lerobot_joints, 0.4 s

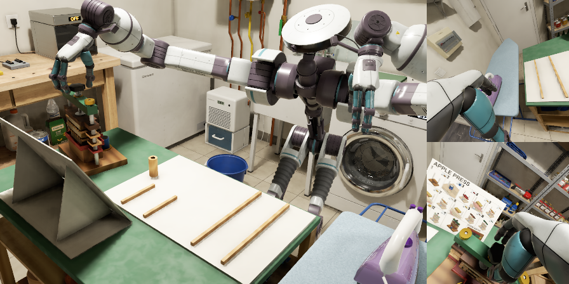R joints 147 75 -81 88 77 -86 26, 745 -606 282, 0 0 -100, 97 -26 0, 65, tips 20 15 153, 34 99 155, 9 102 155. L joints 152 65 -71 136 91 -112 86, 514 252 286, 0 0 -100, -94 -34 0, 119, tips 21 14 152, 30 -130 154, 6 -130 154. Torso joints 277. Camera 1583 394 684, -78 -44 -44, -50 87 3
{"right_j1.pos": 147.4, "right_j2.pos": 74.7, "right_j3.pos": -81.4, "right_j4.pos": 88.2, "right_j5.pos": 77.4, "right_j6.pos": -86.4, "right_j7.pos": 26.3, "right_grip.pos": 54, "right_thumb_x.pos": 20.1, "right_thumb_y.pos": 15.1, "right_thumb_z.pos": 153.3, "right_index_x.pos": 34.3, "right_index_y.pos": 98.9, "right_index_z.pos": 154.6, "right_middle_x.pos": 8.6, "right_middle_y.pos": 101.6, "right_middle_z.pos": 154.5, "left_j1.pos": 152.4, "left_j2.pos": 64.9, "left_j3.pos": -70.5, "left_j4.pos": 136.0, "left_j5.pos": 91.4, "left_j6.pos": -111.6, "left_j7.pos": 86.0, "left_grip.pos": 100, "left_thumb_x.pos": 21.4, "left_thumb_y.pos": 13.6, "left_thumb_z.pos": 151.9, "left_index_x.pos": 29.9, "left_index_y.pos": -129.6, "left_index_z.pos": 153.6, "left_middle_x.pos": 5.8, "left_middle_y.pos": -130.1, "left_middle_z.pos": 154.5, "t1.pos": 277.4}

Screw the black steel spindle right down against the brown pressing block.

{"right_j1.pos": 147.4, "right_j2.pos": 74.5, "right_j3.pos": -81.3, "right_j4.pos": 88.0, "right_j5.pos": 77.4, "right_j6.pos": -86.4, "right_j7.pos": 26.2, "right_grip.pos": 56, "right_thumb_x.pos": 21.5, "right_thumb_y.pos": 13.9, "right_thumb_z.pos": 153.3, "right_index_x.pos": 33.8, "right_index_y.pos": 101.3, "right_index_z.pos": 154.6, "right_middle_x.pos": 8.6, "right_middle_y.pos": 101.8, "right_middle_z.pos": 154.5, "left_j1.pos": 152.4, "left_j2.pos": 64.9, "left_j3.pos": -70.5, "left_j4.pos": 136.0, "left_j5.pos": 91.4, "left_j6.pos": -111.6, "left_j7.pos": 86.0, "left_grip.pos": 100, "left_thumb_x.pos": 21.4, "left_thumb_y.pos": 13.5, "left_thumb_z.pos": 151.9, "left_index_x.pos": 29.9, "left_index_y.pos": -129.6, "left_index_z.pos": 153.6, "left_middle_x.pos": 5.8, "left_middle_y.pos": -130.1, "left_middle_z.pos": 154.5, "t1.pos": 277.4}
